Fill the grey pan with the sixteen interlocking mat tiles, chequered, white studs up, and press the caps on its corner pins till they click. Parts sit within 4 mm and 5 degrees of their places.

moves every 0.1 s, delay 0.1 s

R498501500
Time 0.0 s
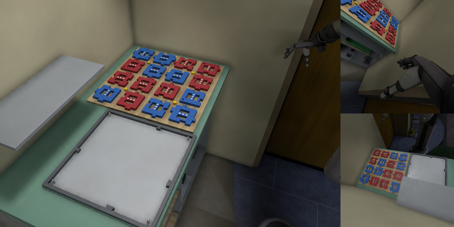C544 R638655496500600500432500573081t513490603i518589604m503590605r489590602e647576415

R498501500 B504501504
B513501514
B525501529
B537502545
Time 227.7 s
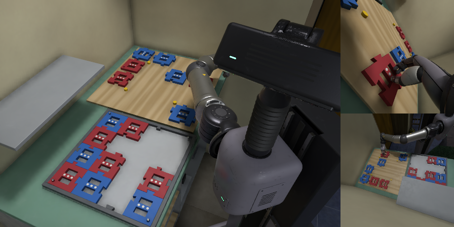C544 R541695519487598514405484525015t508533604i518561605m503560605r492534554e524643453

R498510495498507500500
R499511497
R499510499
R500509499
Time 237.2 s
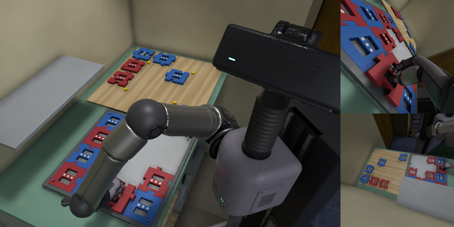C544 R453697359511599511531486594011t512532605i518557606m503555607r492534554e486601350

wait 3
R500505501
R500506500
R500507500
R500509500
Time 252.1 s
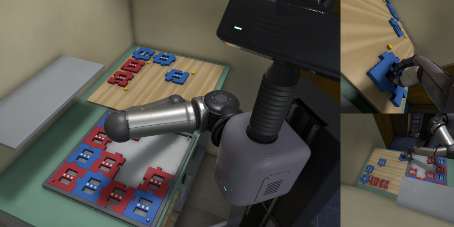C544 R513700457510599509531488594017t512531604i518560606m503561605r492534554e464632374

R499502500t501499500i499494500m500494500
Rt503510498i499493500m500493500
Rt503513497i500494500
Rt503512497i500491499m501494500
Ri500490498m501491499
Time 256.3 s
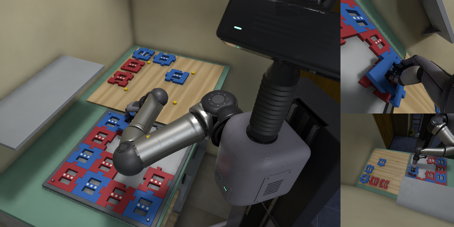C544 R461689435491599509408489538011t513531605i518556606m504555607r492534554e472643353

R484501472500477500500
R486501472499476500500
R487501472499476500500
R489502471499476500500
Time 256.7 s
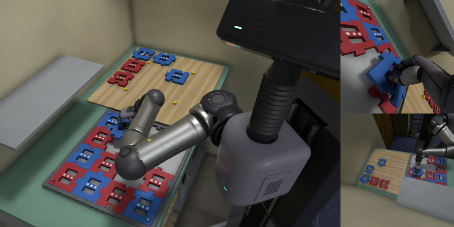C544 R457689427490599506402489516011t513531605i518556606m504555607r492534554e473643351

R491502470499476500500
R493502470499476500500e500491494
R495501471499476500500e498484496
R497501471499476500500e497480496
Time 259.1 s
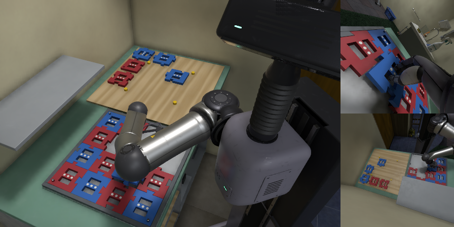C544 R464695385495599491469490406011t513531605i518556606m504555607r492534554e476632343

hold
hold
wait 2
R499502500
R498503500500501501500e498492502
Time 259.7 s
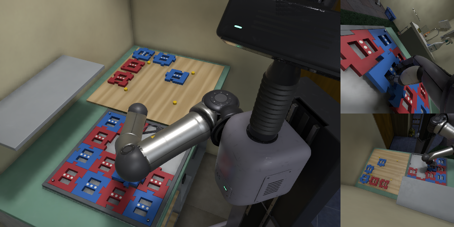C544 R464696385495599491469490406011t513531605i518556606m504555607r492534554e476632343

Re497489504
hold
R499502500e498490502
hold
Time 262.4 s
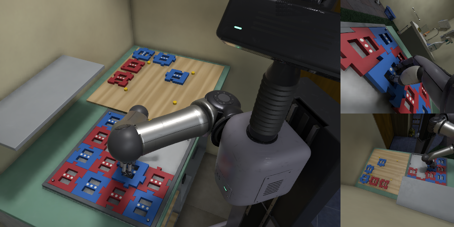C544 R464698384494599491468489406011t513531605i518556606m504555607r492534554e472620349

hold
Re500494502
R498501501e499490504
Re498488506
Re498487506
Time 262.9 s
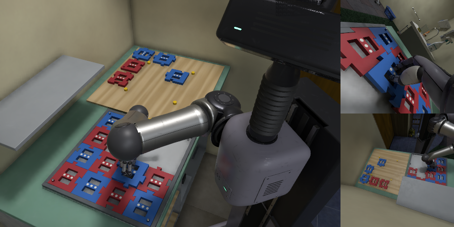C544 R464698384494599491468489406011t513531605i518556606m504555607r492534554e472618350

Re499487506
R499501500
Re500490504
R499500500
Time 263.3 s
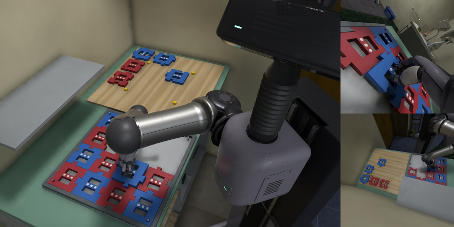C544 R464698385494599491468489406011t513531605i518556606m504555607r492534554e471615352

hold
hold
hold
hold
Re500491503
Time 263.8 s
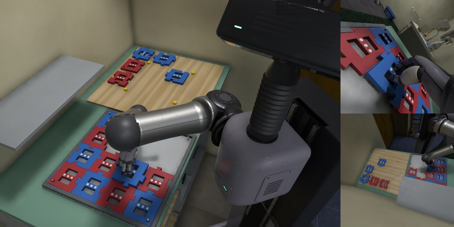C544 R464698385494599491468489406011t513531605i518556606m504555607r492534554e471615352

Re500488506
Re500485508
hold
R499501499e500487507
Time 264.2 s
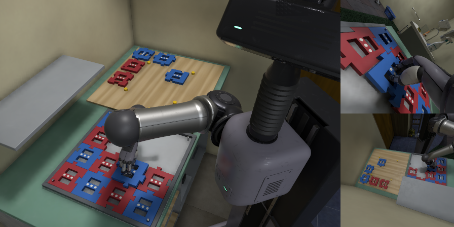C544 R464698385494599491468489406011t513531605i518556606m504555607r492534554e471612355

hold
hold
hold
hold
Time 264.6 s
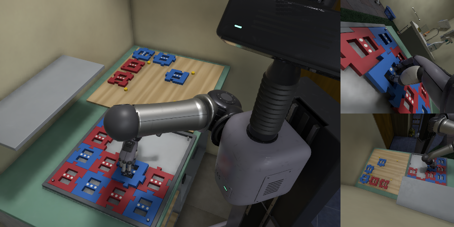C544 R464698384494599491468489406011t513531605i518556606m504555607r492534554e471610356

hold
R500502500
hold
R500503501
hold
R499503501
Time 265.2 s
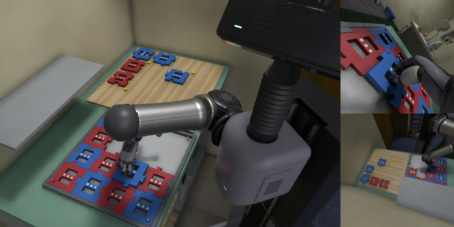C544 R464698384494599491468489406011t513531605i518556606m504555607r492534554e470610356

R499503501
hold
R499503501
hold
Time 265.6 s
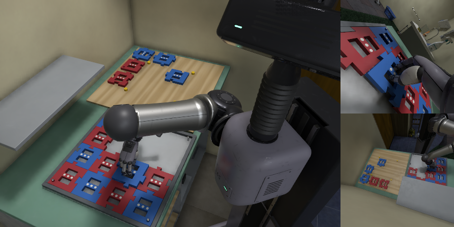C544 R464698385494599491468489406011t513531605i518556606m504555607r492534554e470610356

hold
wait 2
R498501500
R498501500500501500500
hold
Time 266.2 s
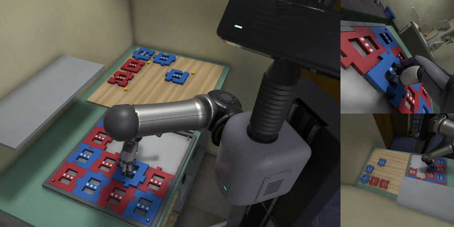C544 R464698385494599491468489406011t513531605i518555606m504555607r492534554e470610356

hold
R499501500500501500500
R499502499
R498503499
hold
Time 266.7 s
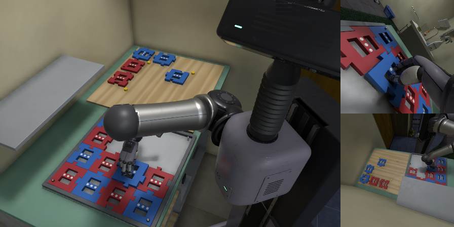C544 R464698385494599491467489406011t513531605i518555606m504555607r492534554e470610356

hold
hold
hold
R498502500500501500500
R499502500500501501500
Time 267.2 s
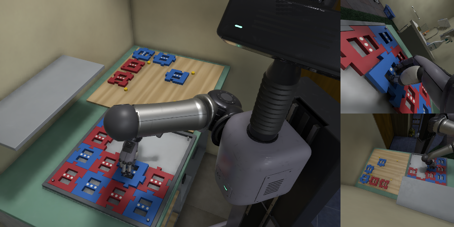C544 R464699385494599491467489406011t513531605i518555606m504555607r492534554e470610356

R499503500501501502500
R499504499501501503500
R499504499501500503500
R499504499
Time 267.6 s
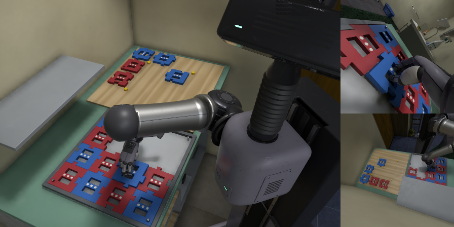C544 R464699384491599492466489407011t513531605i518555606m504555607r492534554e470610356

hold
hold
hold
R499504500
R499506500
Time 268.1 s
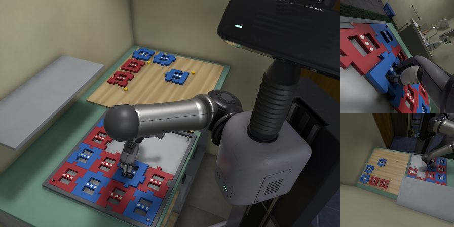C544 R464699384490599492466489407011t513531605i518555606m504555607r492534554e470611356

R499507500
R499507500
R499507500
R499507500
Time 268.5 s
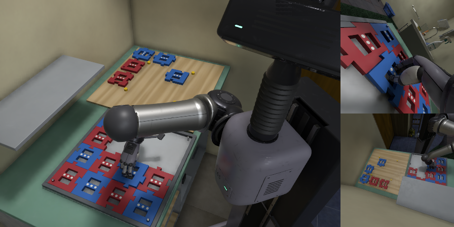C544 R464700385490599492466489407011t513531605i518555606m504555607r492534554e470611357

R499505500
R499504500
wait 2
Rt500497500i500506500m500503500
Rt500491499i500507500m500505500
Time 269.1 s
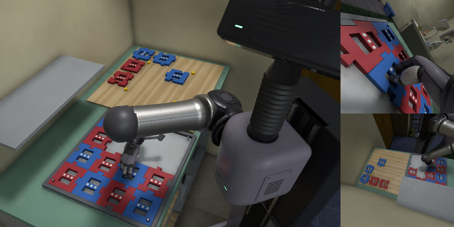C544 R464702384490599492466489407011t513531605i518555606m504555607r492534554e470612357

Rt501490499i500507500m500506500
R499504500t500488499i500503500m500503500
Rt500487501i500499500m500500501
R499503501t500491502m500499501
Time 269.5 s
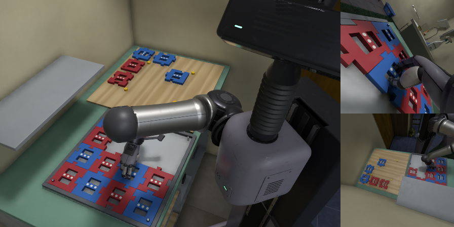C544 R464702384490599492466489407022t513525603i518562606m504557606r492534554e469612357

Ri500498500m500499501
Rt498493502m500500502
Ri500499500
Rt496493501m500500501
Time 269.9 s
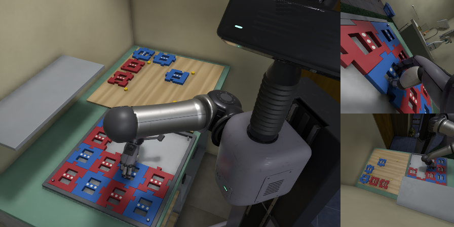C544 R464702384490599492466489407021t513525604i518560606m504557609r492534554e469612357

Rt496493501m500500499
Rt495493501
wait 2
R498502501
R498500501
R498496501
R499493501t498494501
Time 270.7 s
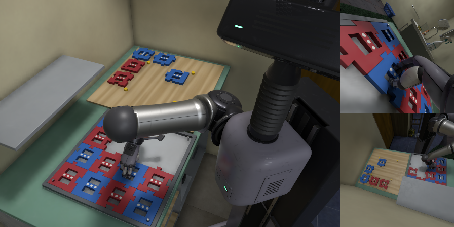C544 R464701384490599492466489407023t510522605i518559606m504557608r492534554e470612357

R499490500t500494501
R499489500t502494501e504483501
R495489503500503500500t503494501e504479506
R492489507500507500500m500501499e503477510
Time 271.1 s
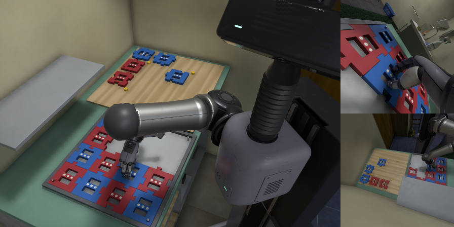C544 R463697384490599492466489407030t511516606i518559606m504557608r492534554e471608357

R488489512500512500500i500501499m500501498e503480511
R484488517500516500500t501499500m500502498
R480488522500520500500
R477489526500522500500t500499500
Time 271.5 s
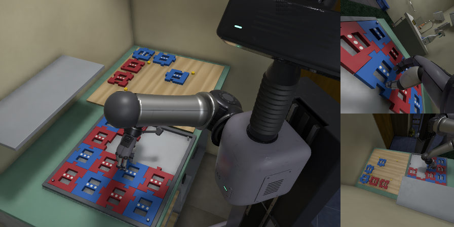C544 R459693389489599494451489413033t512514606i518560605m504558605r492534554e471602361

R476491529500524500500
R477493532500525500500
R479495534500525500500
R481497535500524500500
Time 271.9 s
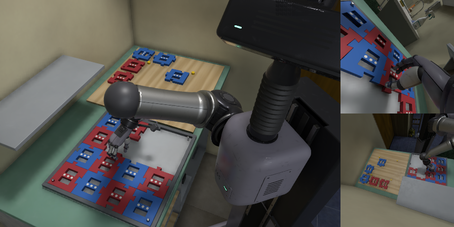C544 R453690398488599496432489427034t512513606i518560605m504559605r492534554e471600365

R483498537500524500500
R485498537500524500500
R487499538500525500500
R488499538501525501500
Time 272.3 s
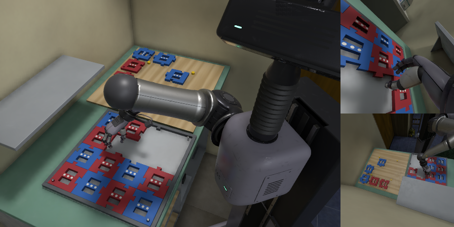C544 R447689411488599500413489451034t512513606i518560605m504559605r492534554e470599372

R490500539501525501500
R491501539501525500500e498500512
R494501540500525500500e498501512
R496502540500524500500
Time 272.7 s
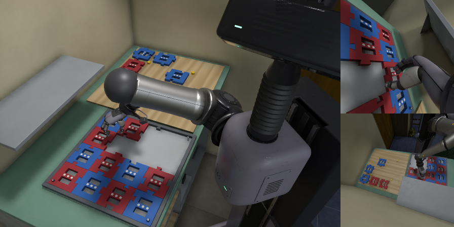C544 R444688424488599504403489477034t512513606i518560605m504559605r492534554e469599377

R498501540500524500500
R500501540501524500500
R503501541501525500500
R506502542501525500500
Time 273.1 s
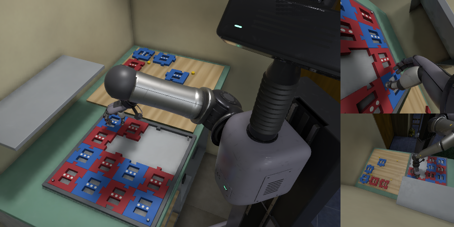C544 R444688437489599507401489504034t512513606i518560605m504559605r492534554e468599381

R508503542500525500500
R509502541500524500500
R510502540500524500500
R511501540501524500500
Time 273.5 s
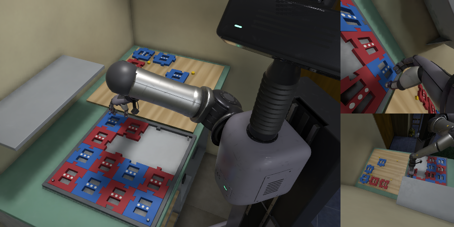C544 R447689451491599509406489531034t512513606i518560605m504559605r492534554e468600387

R512501539501525500500
R515501539501525500500e501501512
R517501537501525500500e501501512
R520501536500525500500e502501512
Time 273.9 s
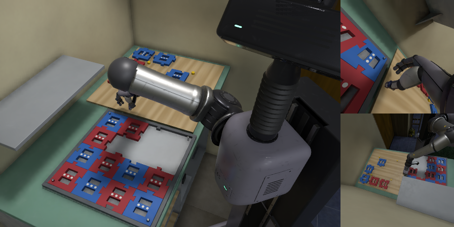C544 R452689464494599512418489556034t512513606i518560605m504559605r492534554e468601392

R522500535500524500500e503499514
R524500535500524500500e504498516
R526500535501524500500e505497518
R527501535501525500500e505497519
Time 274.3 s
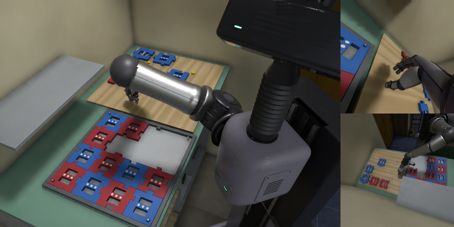C544 R459688474497599513434489574034t512513606i518560605m504559605r492534554e469601396

R529502533501525500500e506497519
R530501530500525499500e507496519
R531501527500524499500e508495518
R531501525500524500500e509494518
